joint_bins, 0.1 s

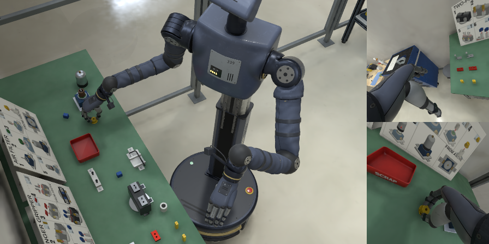R joints -24 13 37 102 15 -52 17, 296 -547 22, 1 0 -100, 71 -71 1, 17, tips 15 29 124, 24 62 125, 5 61 125, -10 43 56, -22 42 51. L joints 34 22 -19 114 20 -103 27, 554 199 305, 0 0 -100, -100 0 0, 96, tips 15 12 123, 21 -106 124, 4 -106 125, -13 -107 122, -28 -104 102. Torso joints 938. Base. Camera 1194 387 1658, -53 -27 -80, -48 88 2

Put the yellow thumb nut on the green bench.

128 128 128 128 128 128 128 11 127 116 131 130 134 130 128 133 130 128 128 128 128 128 128 128 128 128 128 128 128 128 255 128 128 128 128 128 128 128 128 128 128 128 128 128 128 128 128 128 128 128
